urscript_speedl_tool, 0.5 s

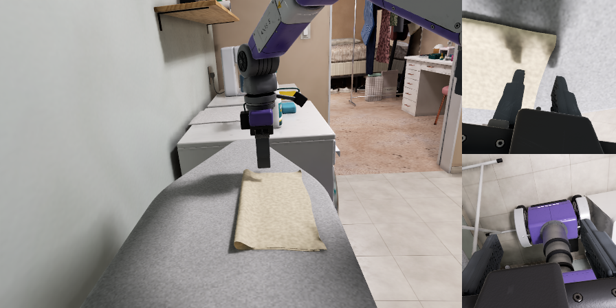R 438 113 513, 0 100 0, 100 0 -10, 94. L 51 265 652, 0 100 0, 10 0 100, 34. Camera 1185, -3 35 94, 100 10 0

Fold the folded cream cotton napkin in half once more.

speedl(in_tool([0.000, 0.000, 0.000, 0.00, 0.00, 0.00]), a=5) # right
rq_move(0) # right
speedl(in_tool([0.002, -0.011, 0.034, 0.05, 0.00, 0.14]), a=5) # left
rq_move(162) # left
